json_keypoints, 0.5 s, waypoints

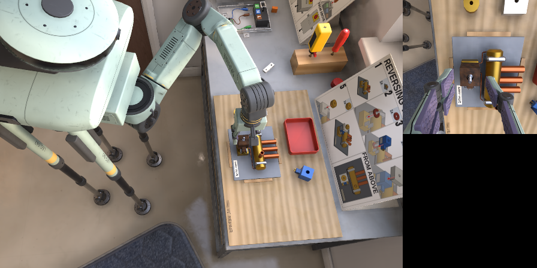R 579 -13 111, 0 0 -100, 97 25 0, 50. Base. Camera 510 -438 1053, -7 39 -92, 98 17 0
{"arm": {"points": [579.1, -13.5, 230.9, 545.2, -22.0, 110.9, 613.3, -4.7, 111.0]}, "base": [0.0, 0.0, 0.000]}

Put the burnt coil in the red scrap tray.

{"arm": {"points": [579.6, -13.8, 201.0, 545.7, -22.4, 80.9, 613.8, -5.1, 81.0]}, "base": [0.0, 0.1, 0.000]}
